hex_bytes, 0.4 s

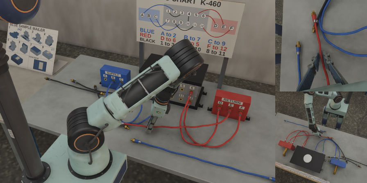R 57 908 900, -26 96 4, 13 0 99, 16. Base. Camera 1782, 0 61 80, 100 0 0

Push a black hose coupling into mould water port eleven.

8007FB7FA800800800FFF800800800
